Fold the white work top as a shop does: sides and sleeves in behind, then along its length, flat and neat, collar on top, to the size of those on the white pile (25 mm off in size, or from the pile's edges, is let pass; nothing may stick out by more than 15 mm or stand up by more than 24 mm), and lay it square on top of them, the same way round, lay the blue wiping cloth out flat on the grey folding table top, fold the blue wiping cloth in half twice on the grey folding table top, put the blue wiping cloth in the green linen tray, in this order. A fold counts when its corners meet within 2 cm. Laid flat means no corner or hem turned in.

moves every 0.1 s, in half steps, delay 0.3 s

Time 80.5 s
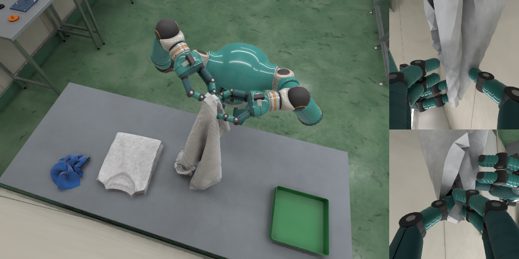C562 R508639347551543426582501557000t500493646i512505647m488506647e466679425 L519650345402518497503500400039t500528645i512473647m488473647e619697368

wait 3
Lt500495500i500506500m500505500
hold
Lt500495500m500505500
L498498501t500497499i500503499
Lt500490497i500508498m500507498
L500500500t500498500i500502500m500501500
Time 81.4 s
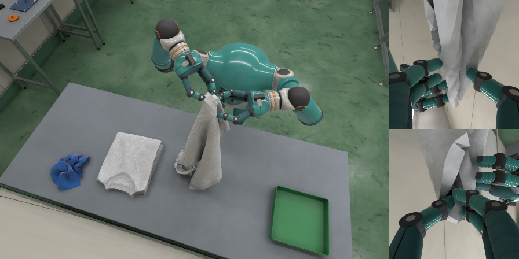C562 R508639347551543426582501557000t500493646i512505647m488506647e466679425 L519650345402518497503500400031t500524645i512477647m488476646e619697368

Lt500493498i500506498m500506498
L500500500t500485494i500513496m500513496
L498500501t500476488i500520492m500520492
Lt500481491m500516494
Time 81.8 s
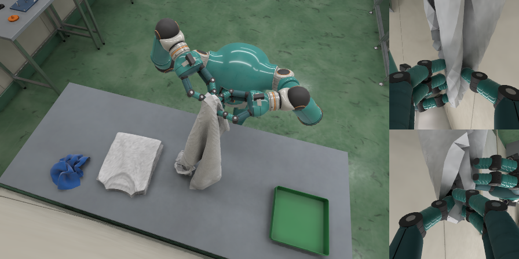C562 R508639347551543426582501557000t500493646i512505647m488506647e466679425 L519650345402518497503500400020t500518644i512482646m488481646e619697368

L498500501t500485493i500513495m500513496
Li500514495
Lt500485493m500513495
L500500500t500484492i500515494m500514494
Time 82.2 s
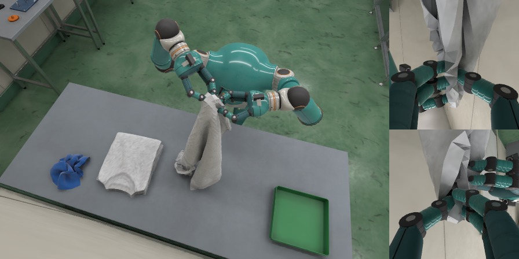C562 R508639347551543426582501557000t500493646i512505647m488506647e466679425 L519650345402518497503500400000t500508640i512490643m488490643e619697368

Lt500483491i500516493
hold
Lt500482491m500515494
hold
